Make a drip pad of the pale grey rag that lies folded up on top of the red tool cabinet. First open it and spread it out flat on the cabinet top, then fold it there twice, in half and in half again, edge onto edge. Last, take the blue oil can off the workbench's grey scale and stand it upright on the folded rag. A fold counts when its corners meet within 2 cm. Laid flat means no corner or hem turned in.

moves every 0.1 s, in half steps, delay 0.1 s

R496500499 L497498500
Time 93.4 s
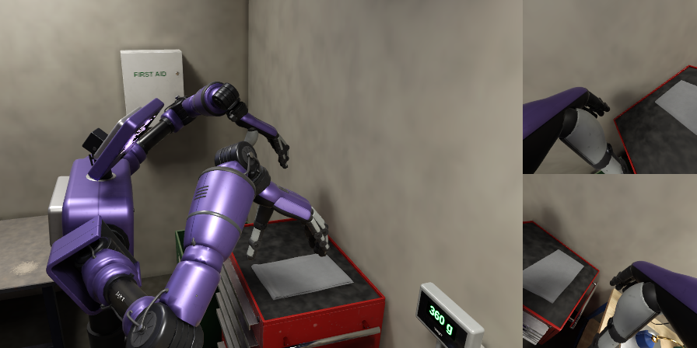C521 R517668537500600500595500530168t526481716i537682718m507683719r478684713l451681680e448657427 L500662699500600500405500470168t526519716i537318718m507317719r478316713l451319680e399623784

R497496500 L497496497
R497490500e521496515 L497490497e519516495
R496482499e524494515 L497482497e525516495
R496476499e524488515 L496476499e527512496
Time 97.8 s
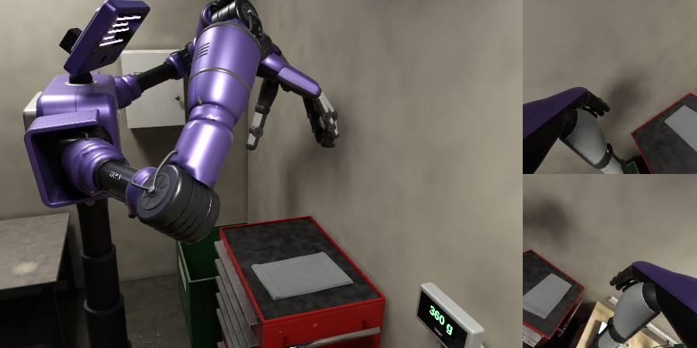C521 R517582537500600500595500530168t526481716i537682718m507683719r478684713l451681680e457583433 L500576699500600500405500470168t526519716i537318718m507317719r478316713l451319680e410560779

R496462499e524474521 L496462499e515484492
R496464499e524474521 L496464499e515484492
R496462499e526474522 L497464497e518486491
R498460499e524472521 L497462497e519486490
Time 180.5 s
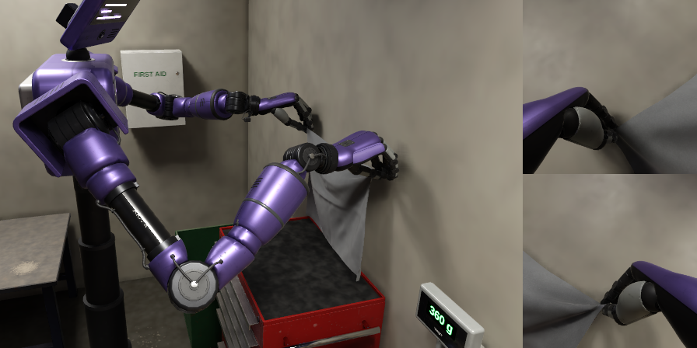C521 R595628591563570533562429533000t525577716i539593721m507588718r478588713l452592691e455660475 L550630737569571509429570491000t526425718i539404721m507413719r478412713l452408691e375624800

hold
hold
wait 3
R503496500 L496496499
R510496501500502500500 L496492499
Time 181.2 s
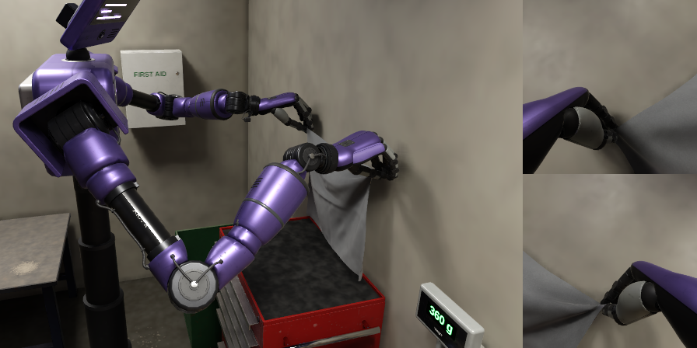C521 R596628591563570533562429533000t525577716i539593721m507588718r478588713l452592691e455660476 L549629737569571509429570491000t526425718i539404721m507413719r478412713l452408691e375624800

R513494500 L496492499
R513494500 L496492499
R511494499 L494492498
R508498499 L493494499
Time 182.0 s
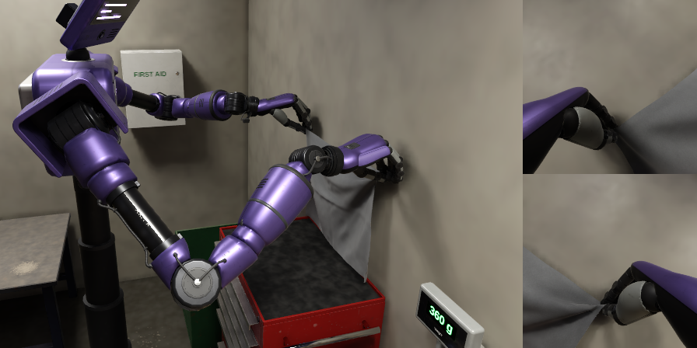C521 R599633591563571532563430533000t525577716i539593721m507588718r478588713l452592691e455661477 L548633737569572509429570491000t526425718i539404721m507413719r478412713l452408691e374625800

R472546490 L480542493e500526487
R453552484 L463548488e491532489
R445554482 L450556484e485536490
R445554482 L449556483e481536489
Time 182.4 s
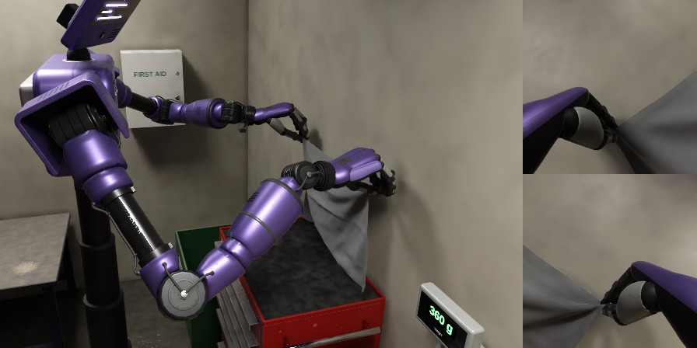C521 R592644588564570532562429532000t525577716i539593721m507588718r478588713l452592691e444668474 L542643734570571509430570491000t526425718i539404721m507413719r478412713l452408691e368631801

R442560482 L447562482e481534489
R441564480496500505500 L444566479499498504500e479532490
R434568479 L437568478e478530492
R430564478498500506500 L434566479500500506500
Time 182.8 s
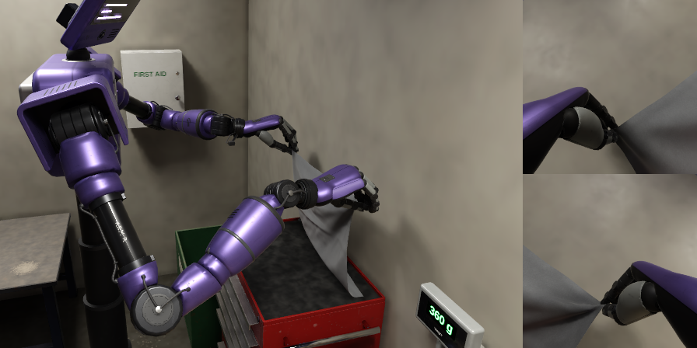C521 R579657584563571532563429533000t525577716i539593721m507588718r478588713l452592691e428675468 L530657731570571509429570490000t526425718i539404721m507413719r478412713l452408691e358638800

R428568476496500507500 L431570476
R430568478496500507500 L433568477499500507500
R431570479496500507500 L434570479e478522492
R431570479496500507500 L434570479499500507500
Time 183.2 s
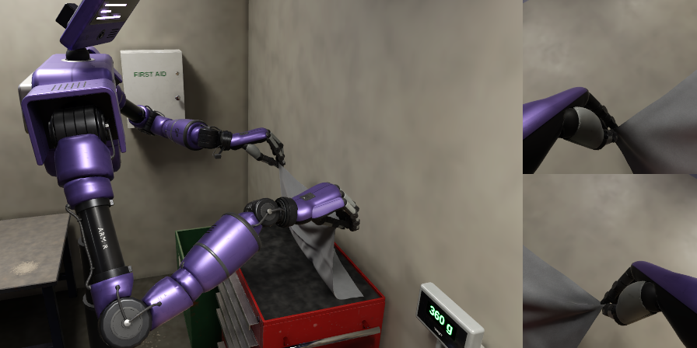C521 R563672580561573531565431533000t525577716i539593721m507588718r478588713l452592691e411679463 L515672726568573509428568490000t526425718i539404721m507413719r478412713l452408691e348644800

R430568478495500506500 L431572476501500508500
R429568479495500506500 L431570476
R430568478496500507500 L433568477499500507500e479520490
R433570477496500507500 L434570479501500508500e484516491
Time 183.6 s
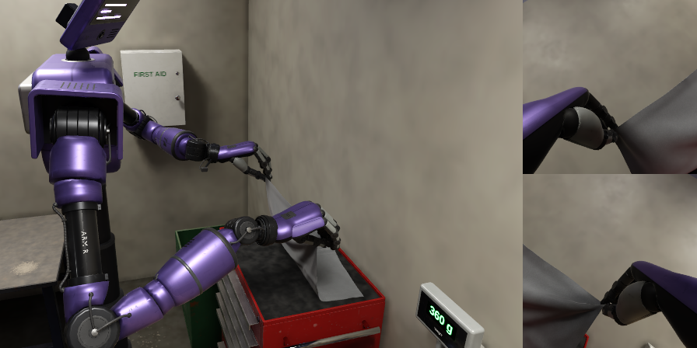C521 R548687575559575530566433535000t525577716i539593721m507588718r478588713l452592691e392681459 L500688721565575508425566490000t526425718i539404721m507413719r478412713l452408691e338649799

R436566480496500507500 L439566480501500508500e485516490
R439562483495502509500 L441564480499500507500e486518488
R443560484495502509500 L443562481498500509500e491516489
R445560485495500509500 L445562482499500510500e493514489
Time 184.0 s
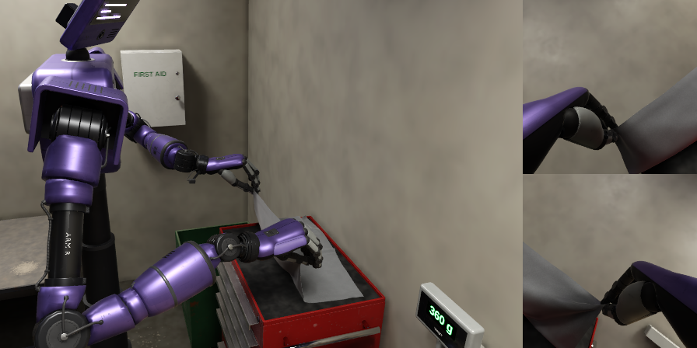C521 R535701570557578528569437535000t525577716i539593721m507588718r478588713l452592691e376682457 L487702717562578508423563489000t526425718i539404721m507413719r478412713l452408691e330652798

R446558483495500509500 L447560482499500510500e495514491
R446558481495500509500 L447558482499500510500e495514491
R445558482495500509500 L445560482499500510500e493514489
R445556485496500507500 L446558483501500508500e493514489
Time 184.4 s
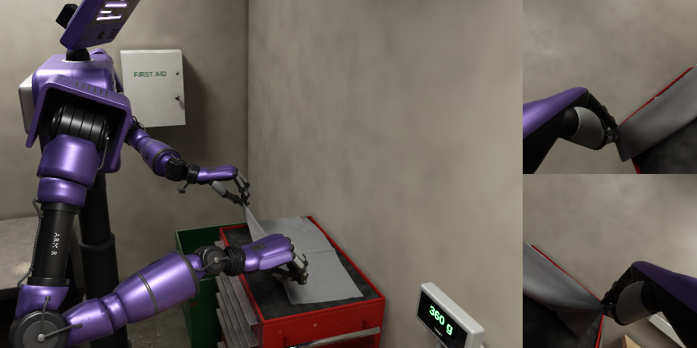C521 R523714567553581526572441537000t525577716i539593721m507588718r478588713l452592691e364680455 L476715713557582508419558489000t526425718i539404721m507413719r478412713l452408691e324655796

R445558485496500507500 L447558482501500508500e495514488
R446558483495500509500 L447558482498500509500e495514488
R450554482495500509500 L450552482498500509500e496514489
R452548483496500507500 L453546484499500507500e499512492
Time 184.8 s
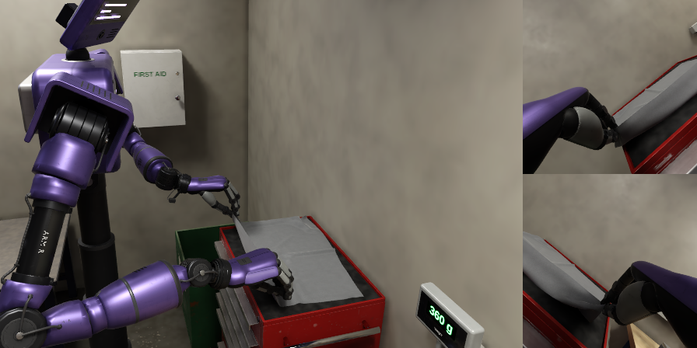C521 R512727563549584524575446539000t525577716i539593721m507588718r478588713l452592691e353678455 L464728710553584507416554489000t526425718i539404721m507413719r478412713l452408691e318657794

R461536488498500506500 L461536488499500507500
R466528490498500506500 L466528490499500507500
R471524491498500506500 L471526491
R472522492496500505500 L474522491500500506500
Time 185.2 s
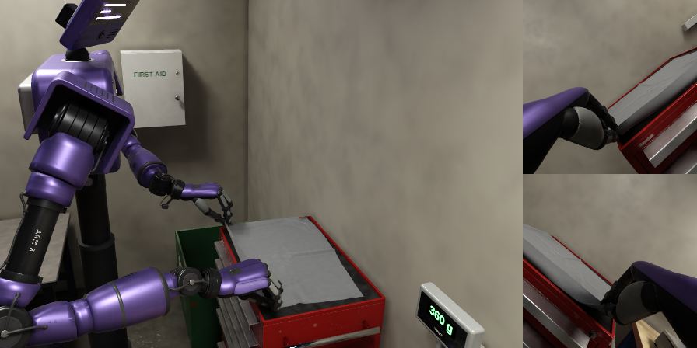C521 R504734561546586523576448539000t525577716i539593721m507588718r478588713l452592691e346676455 L457735708550586507415551488000t526425718i539404721m507413719r478412713l452408691e315658793

R481512495 L482512493
hold
hold
hold
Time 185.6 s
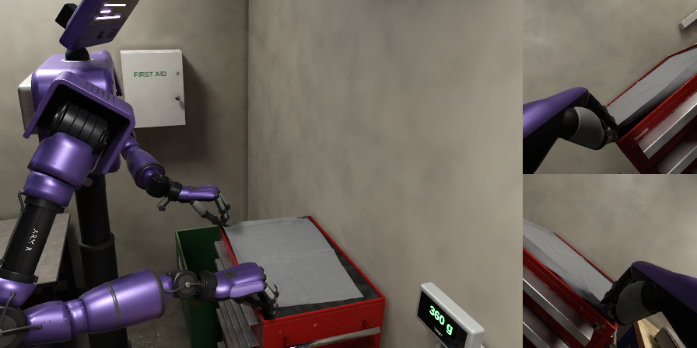C521 R502736560545586522577450540000t525577716i539593721m507588718r478588713l452592691e345675455 L455736707549587507414550488000t526425718i539404721m507413719r478412713l452408691e314659792

hold
R497498500
R499500502
R499500502
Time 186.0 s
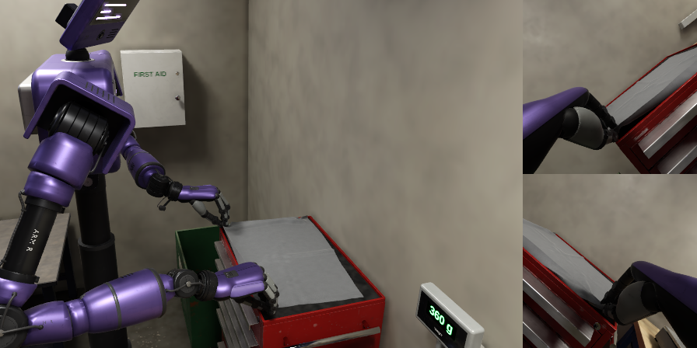C521 R502736560545587522577450540000t525577716i539593721m507588718r478588713l452592691e345675455 L455736707549587507414549488000t526425718i539404721m507413719r478412713l452408691e315659792

hold
hold
hold
R485500496 L493504499
R475500492 L490506499
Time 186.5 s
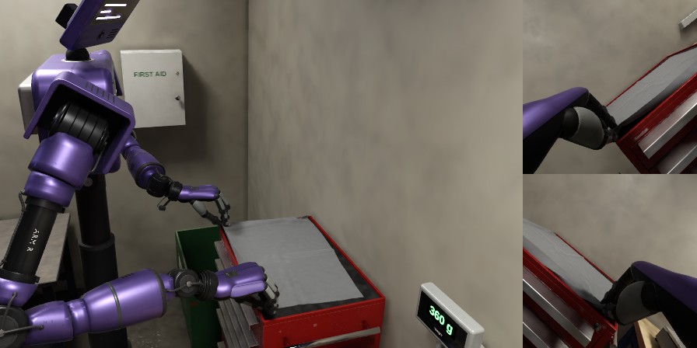C521 R502736560545587522577450540000t525577716i539593721m507588718r478588713l452592691e346676455 L455736707549587507414549488000t526425718i539404721m507413719r478412713l452408691e315659792

R471500491 L488506498
R470502493 L487506500
R471504494 L486508498
R474504494t504526489 L486508498t503467487
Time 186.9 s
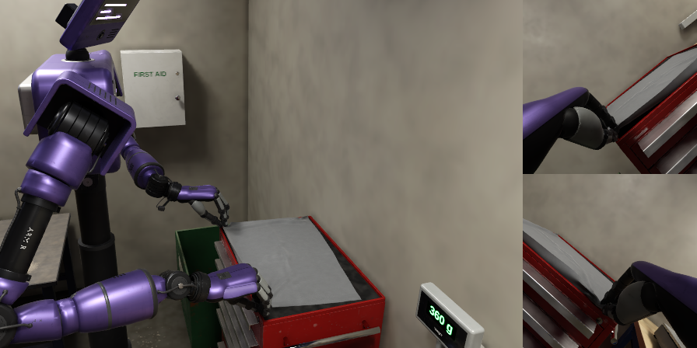C521 R495736558545586522577450540000t525577716i539593721m507588718r478588713l452592691e338673455 L454736707550587507414550488000t526424718i539404721m507412719r478412713l452408691e313659792

R481502495t503516493i497485494m500499498r500505500l500504500 L484508497t502479491i497516493m500503497r500495500l499496500
R490500497t502496499i499502499m500509501r500512500l501509500 Lt501502498i498502497m500491499r500488500l500491500
R494498498t501482501i499510498m500512500r500511499l500518500 L490508497t501511499i498491499m500485500r500484500l500486500
Rt502479503i499515500m500510501r500512500l500513500 L494506498t501518501i499490499m501483501l500487500
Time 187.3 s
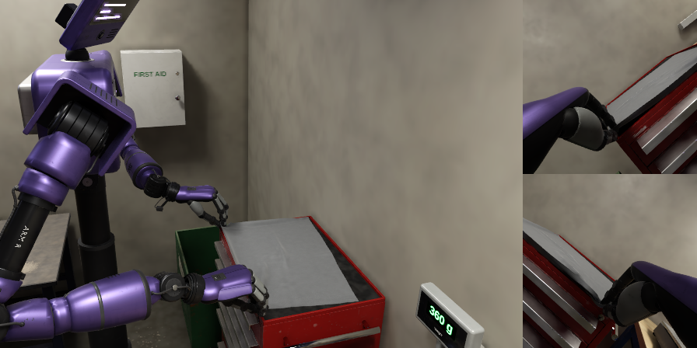C521 R493737558545586522577450540000t525572715i538596720m507595719r478598712l452601691e335672455 L452737707549587507414550488000t526424715i537400720m507403718r478401713l452399691e313659792

R496498499t501481503i499514499m500511501r500509500l500509500 L493504499t501524503i499491499m500488501r500492500l500490500
R491500498t500496501i499503499m500505501r500505501l500501500 L490504497t500523504i500499500m500498501r500498500l500497500
R482498490t500499500i500499499m500506500r500504500l500502500 L481500497t499515501i500497500m500496500r500494500l500494500
R474498481m500503500 L471496497t500503500
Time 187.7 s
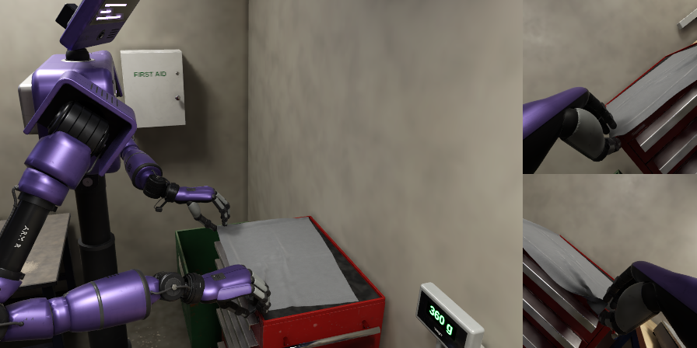C521 R492737557545587522577450540023t526557718i537607719m507604719r478606713l452609691e335671454 L451737706549587507414549488027t527447718i537393720m507393720r478394713l452390691e312659792

R470494477 L464496496t500499500e500492506
R471486481t500501500r500498500l500498500 L465496494t500499500i500497500m500497500r500497500l500497500
R491462495498502506500t500505499i500498500m500499500r500494500l500494500e543500476 L476484491500502503500
R511440509495504509500t500501500i500499500m500499500r500498500l500499500e577510471 L489470488500504506500r500498500
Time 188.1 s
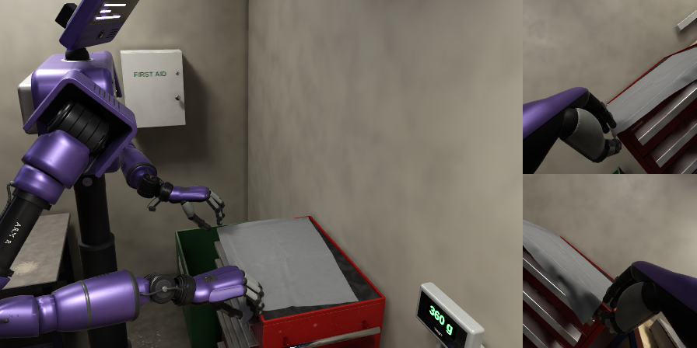C521 R487733553544587522577450539022t527558718i537606719m507607719r478605713l452608691e330666451 L444735705549587506414549489034t526448718i537389720m507388719r478388713l452384691e308656794

R524428518494504510500t500504499i500498499e600520474 L504454485501508508500
R530428520495504509500t500499500i500499500m500499500e611530486 L514446483499510510500
R546442526495502509500e614556520 L517444483498508509500
R565460531495502509500e611584564 L517446483498508509500
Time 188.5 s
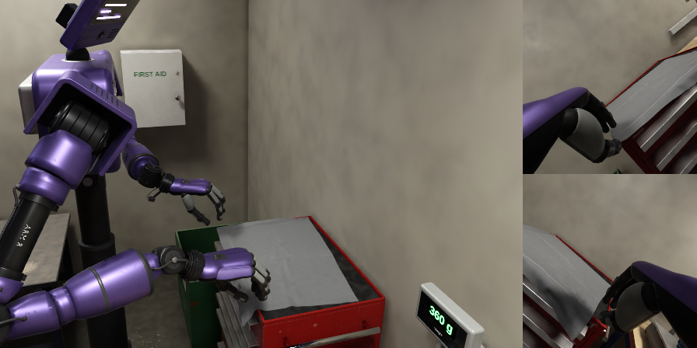C521 R494719557538591516583459538019t527560717i537605719m507605719r478606713l452609691e344671449 L446725702543590504410543494034t526449718i537388720m507388719r478387713l452384691e313652797

R574476536497502510500e609596594 L510464488
R577486536498502509500e605592609
R580492536498502506500e608580611
R583492535498502506500e612568618
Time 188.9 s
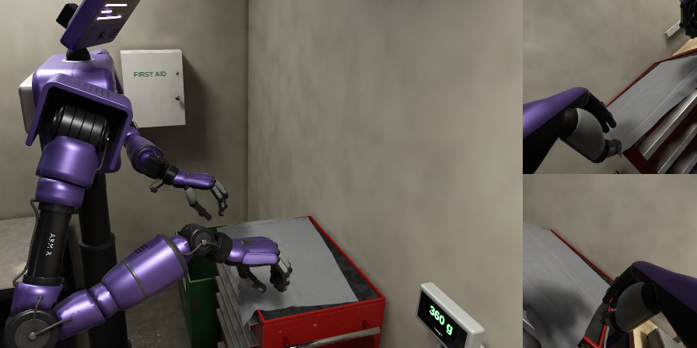C521 R511717565529595512587468538020t527559717i537605719m507605719r478606713l452609691e364688469 L447721700541591502409541496034t526449718i537388720m507388719r478387713l452384691e316651798

R588492538498504506500e619554616
R592494540496504507500e627540610
R594494540496504507500e635524598
R594492540496506507500
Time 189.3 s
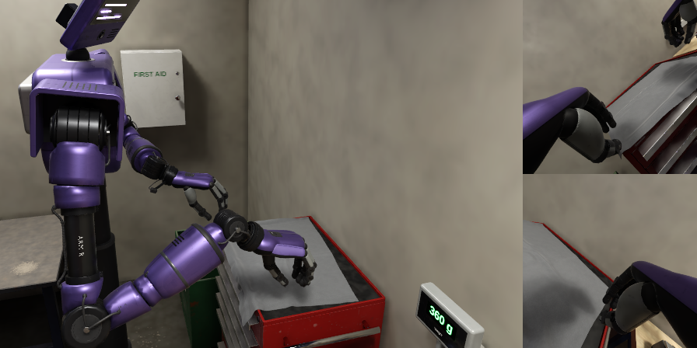C521 R528716572522597509590477538020t527559717i537605719m507605719r478606713l452609691e382696485 L447721700541591502409541495034t526449718i537388720m507388719r478387713l452384691e316651798

R593492539496506507500
R594496537496504505500
R593504539496504505500
R581518534497506503500e599474550
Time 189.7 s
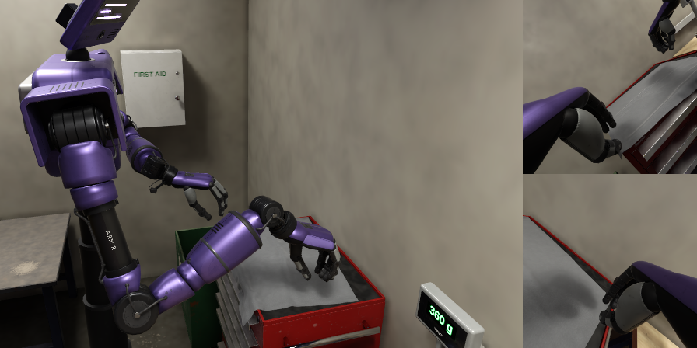C521 R551717581511599503593489536020t527559717i537605719m507605719r478606713l452609691e416694504 L447721700541591502409542495034t526449718i537388720m507388719r478387713l452384691e316651798

R569532527500506500500e574478536
R561542520501506498500e552484541
R557546522501506498500
R557546522500506497500
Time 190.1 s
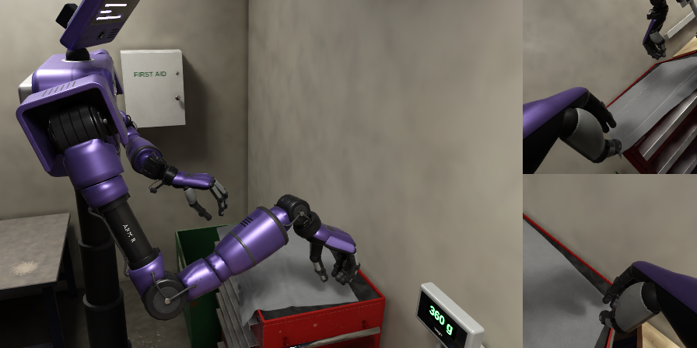C521 R566725586505600501594496533020t527559717i537605719m507605719r478606713l452610691e431689512 L447721700542591502409542496034t526449718i537388720m507388719r478387713l452384691e316651798

R554546522500506497500
R534528513
R509508502
hold
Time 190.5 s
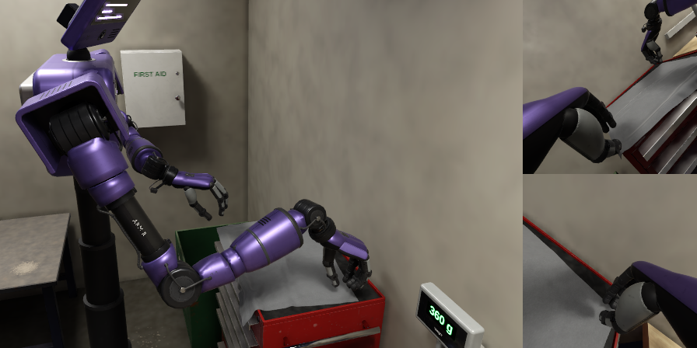C521 R574731590503600500595498531020t527559717i537605719m507605719r478606713l452610691e436687517 L447721700541591502409541495034t526449718i537388720m507388719r478387713l452384691e316651798

R495500496502502494500
hold
hold
hold
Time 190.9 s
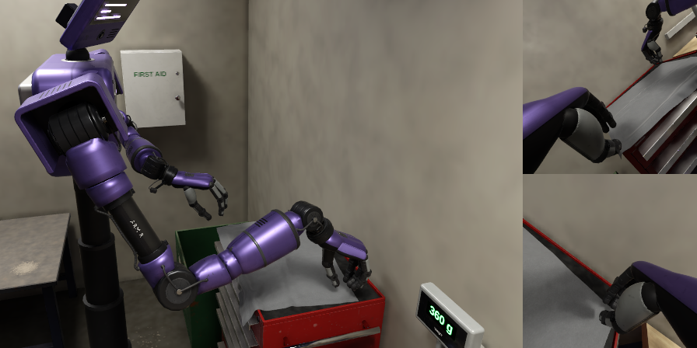C521 R574732590505600500595495530020t527559717i537605719m507605719r478606713l452610691e435688517 L447721700541591502409541495034t526449718i537388720m507388719r478387713l452384691e316651798

hold
R497498497 L496500499
hold
hold
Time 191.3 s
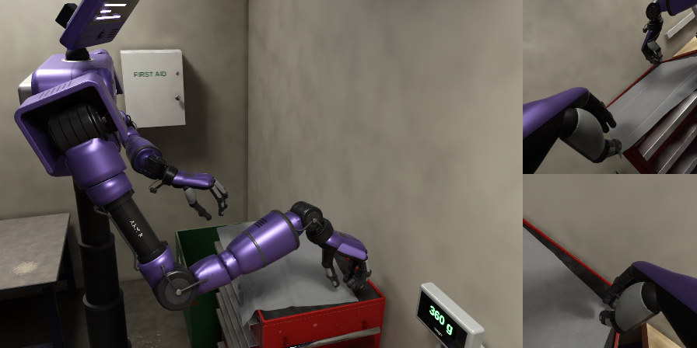C521 R574732589505600500595495530020t527559717i537605719m507605719r478606713l452610691e434688517 L447721700541591502409541495034t526449718i537388720m507388719r478387713l452384691e316651798

hold
hold
R484504500r500496500l500496500
R473514498t500507498i500496498m500498499
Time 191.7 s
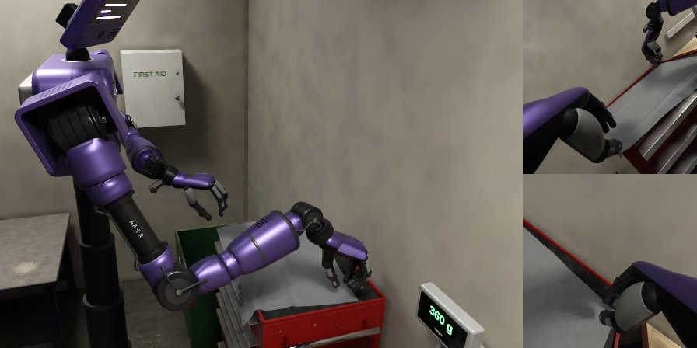C521 R573732589505600501595495530020t527559717i537605719m507605719r478605713l452609691e434689516 L447721700541591502409541496034t526449718i537388720m507388719r478387713l452384691e316651798

R466520497t500502500i500496500m500497500r500498500
R469518497t500506498i500497499m500498499r500499500
R476516498t501515496i499493498m500496499
R484514497t500498500i500501500m500501500
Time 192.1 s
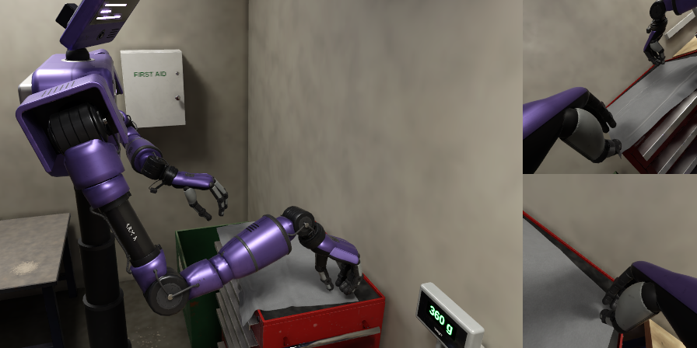C521 R567736589506600501595494530008t527567715i537599718m507602718r478602713l452606691e427691515 L447721700541591502409541496034t526449718i537388720m507388719r478387713l452384691e316651798

R490514497t501505499i500496500m500498500
R493510496t499491504i500503502m500500501
R494506498t500502500i500499500m500499500
Rt499495502i500503501m500500501
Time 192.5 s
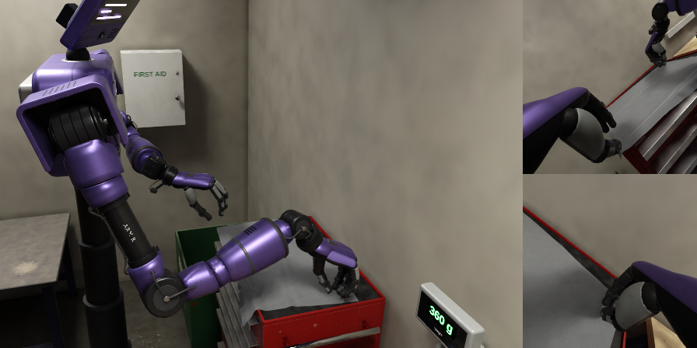C521 R566739589505600501595495530009t527565717i536599719m507601719r478602713l452606691e426692514 L447721700541591502409541496034t526449718i537388720m507388719r478387713l452384691e316651798

hold
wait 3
R497496500
hold
R498496499
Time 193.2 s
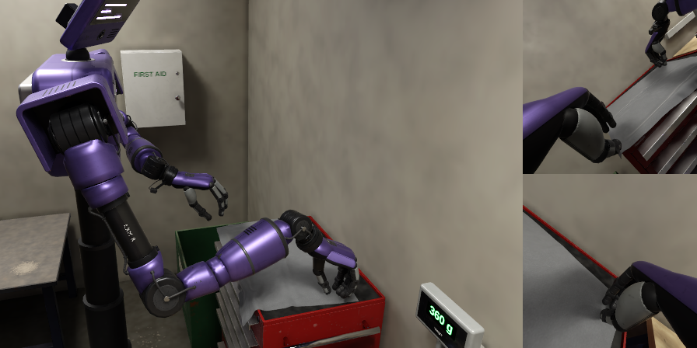C521 R565739589505600500595495530011t526563717i537601719m507601719r478602713l452606691e426692514 L447721700541591502409541495034t526449718i537388720m507388719r478387713l452384691e316651798

hold
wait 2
R497500500
R497502500
R498504499
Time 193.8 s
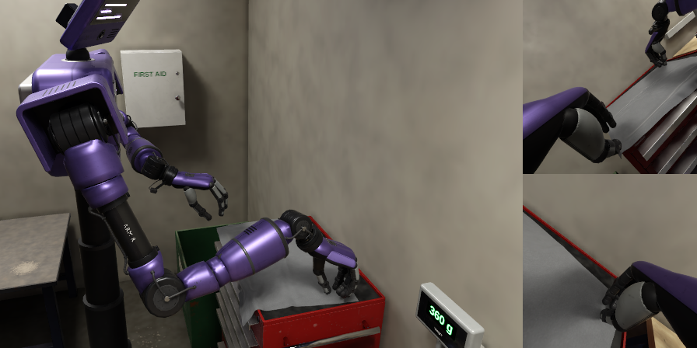C521 R565739589505600500595495530011t526563717i537601719m507601719r478602713l452606691e426692514 L447721700541591502409541496034t526449718i537388720m507388719r478387713l452384691e316651798

R498504499
R498504499
hold
R504504498
R513502500500498500500
